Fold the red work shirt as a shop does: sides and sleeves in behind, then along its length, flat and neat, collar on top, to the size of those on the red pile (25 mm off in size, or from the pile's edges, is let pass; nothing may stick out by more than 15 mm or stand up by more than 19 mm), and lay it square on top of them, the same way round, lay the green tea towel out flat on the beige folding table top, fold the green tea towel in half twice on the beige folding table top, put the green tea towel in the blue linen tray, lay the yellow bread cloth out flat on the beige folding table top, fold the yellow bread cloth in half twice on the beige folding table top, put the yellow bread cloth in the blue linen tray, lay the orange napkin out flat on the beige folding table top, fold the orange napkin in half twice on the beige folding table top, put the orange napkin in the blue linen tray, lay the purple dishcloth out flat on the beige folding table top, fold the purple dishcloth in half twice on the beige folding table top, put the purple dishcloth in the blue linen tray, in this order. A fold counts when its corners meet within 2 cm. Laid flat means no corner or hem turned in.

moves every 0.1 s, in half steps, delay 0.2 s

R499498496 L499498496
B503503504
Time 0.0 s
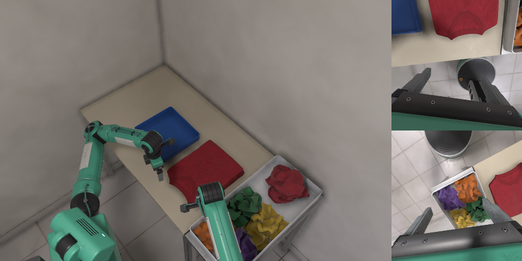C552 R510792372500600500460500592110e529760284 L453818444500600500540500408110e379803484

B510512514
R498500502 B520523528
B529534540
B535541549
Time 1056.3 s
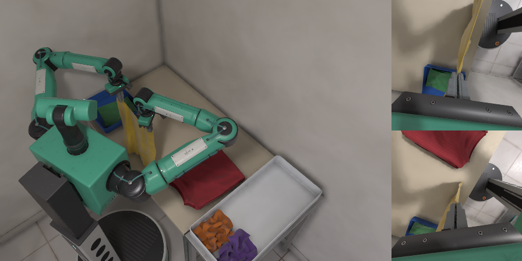C552 R444799485500600500477500403002e526748442 L403800534500600500427500431002e315756560

R541560533500510500500 L541558533502502500500
R543558535502510500500 L543558535502502500500
R545558534502512500500 L545558536502504500500
R545558534500512500500e507530493 L543558535
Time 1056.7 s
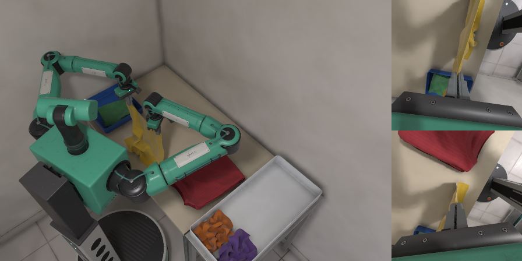C552 R453813492500600499471499404002e529757440 L411813541500600499426499432002e321763562

R545558534500510498500 L543558535
R543558535502510498500e506544497 L543558535500502498500e538540501
R543558535502510500500 L543558536500504498500
R545558536500512500500 L545558536
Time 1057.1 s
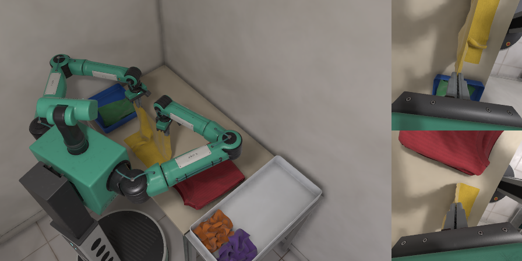C552 R462825500500600499463499407002e531764439 L421826548499600500425499434002e329769564

R546556538502512500500 L545556536502502500500
R546556538502512500500 L545554536
R548552538502514498500 L546550538
R548550540500516498500 L548550540
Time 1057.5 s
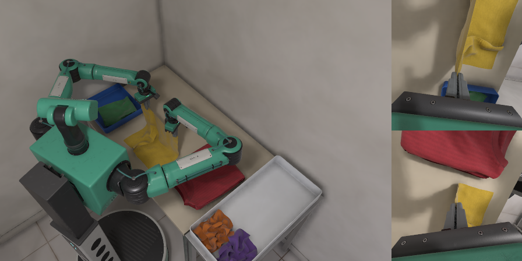C552 R471838508500600499456499410002e532773438 L430839556500600499424499435002e338777564

R548550540500516500500 L550550540
R548550540502514500500 L550548540
R548548542502514500500 L550548540
R548548542502516500500 L548548542
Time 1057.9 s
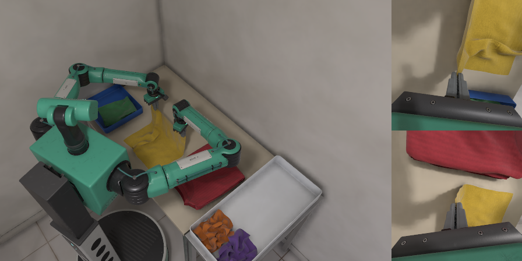C552 R483851517500600499445499416002e531780440 L442851566499600499424499435002e351784562

R548548542502516500500 L548546542
R550548540500516498500 L548546542
R552544541500514498500 L550546542
R550542542502512500500 L550544540
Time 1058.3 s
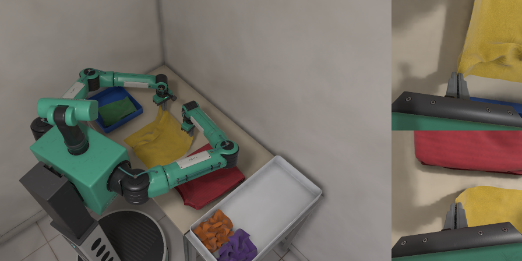C552 R492860525500600499438499422002e529784442 L451860574499600499424499435002e360788559

R546536538502510500500 L547536536
R537530531502510500500 L541528531
R525520523e485508522 L527518523
R514512514502504498500 L516510514
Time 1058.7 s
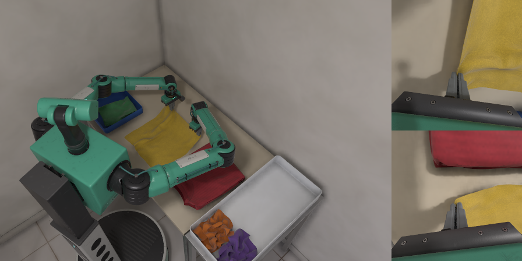C552 R504870535500600499430499428002e525791448 L463871583499600499424499435002e379795551

R505502505 L505502505
R500498500
hold
hold
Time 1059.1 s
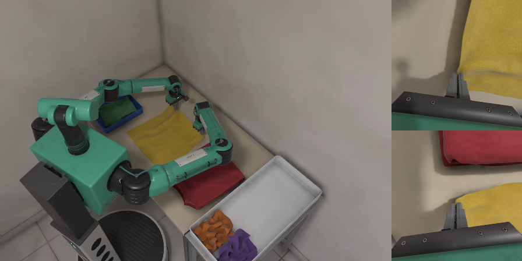C552 R507873537500600500428500430002e524791450 L466873586500600500424499435002e383796549

hold
hold
hold
R496498501
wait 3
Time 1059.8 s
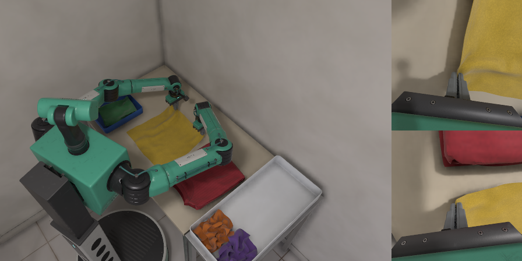C552 R507873538500600500428500430002e524791450 L466873586500600500424500435002e383796549

hold
R500502498 L498502498
R500508498 L498506498
R500514500 L500514500
R498520502 L500518500
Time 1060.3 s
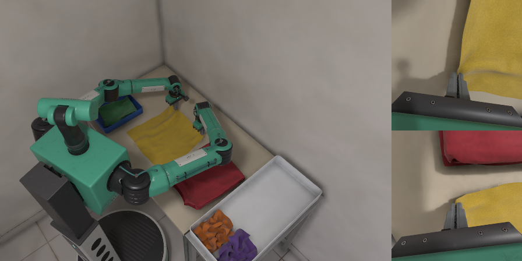C552 R507874538500600500428500430002e524791450 L466874586500600500424500435002e383796549

R498522502 L500522500
R498522502 L498522500
R500516502 L498516498
R500510500 L498510498
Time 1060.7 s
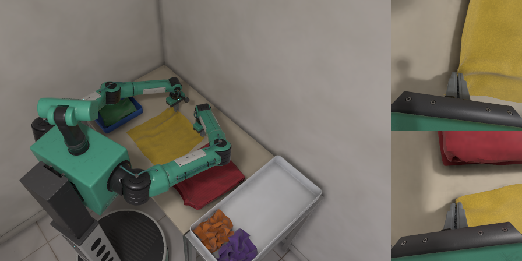C552 R507878538500600500428500430002e523793451 L467878587500600500424500435002e385799547

R498504500
hold
hold
hold
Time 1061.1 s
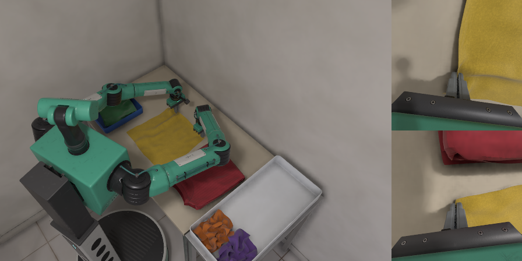C552 R507881539500600500428500430002e522795451 L467881587500600500424500435002e386800545

hold
hold
L494496499
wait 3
R500496500500500500510 L500498498500500500510
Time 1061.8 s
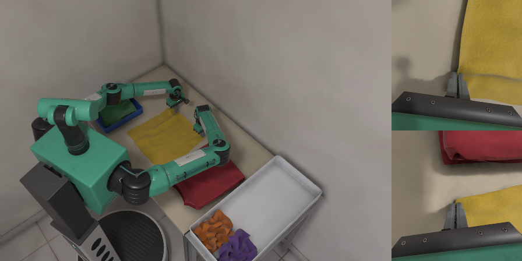C552 R507881539500600500428500430002e522795451 L466881587500600500424500435002e386800546

hold
R500498500
hold
hold
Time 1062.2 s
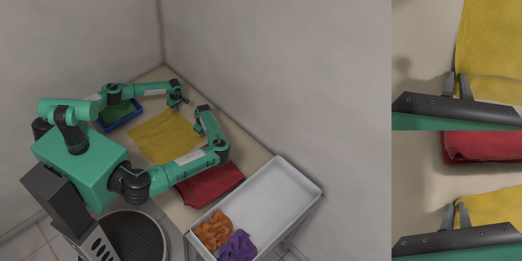C552 R508880539500600500428500430012e522795452 L467881587500600500424500435012e387800545

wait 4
R500496502 L500496500502500498500
R505496505 L505496503503500495500
R511496509 L511496509505500493500
R516496512500500500504 L514494514507500491505
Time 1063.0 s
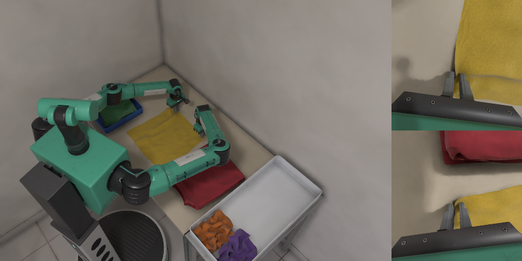C552 R508880539500600500428500430012e522795452 L467881587500600500424500435012e386800545

R516490514 L514488516509500491500
R512480513 L508480515507500491500
R509472509 L504472514
R507468505500500500504 L498468514502500498503
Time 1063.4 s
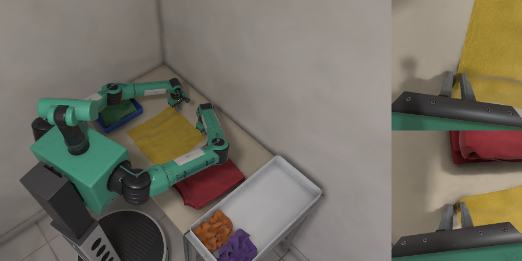C552 R512879542500600500428500430016e520794454 L471879591506600505424508435017e386799546

R504464501 L493464511
R500460500 L487462508
R495460497 L485460506500500502500
R493460495500500500504 L482462504498500502504
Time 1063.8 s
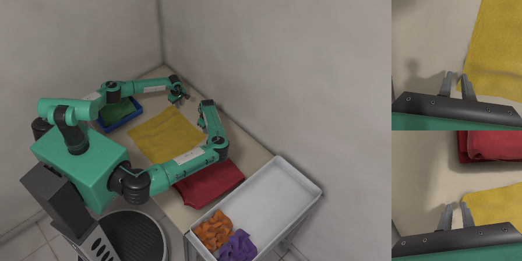C552 R513874543500600500428500430020e521792454 L471874594508599506424510436020e386797547

R493460493 L481460507496500503500
R491460493 L480460505496500503500
R493462493 L480460505497500505500
R493460491500500500503 L480462505497500505503
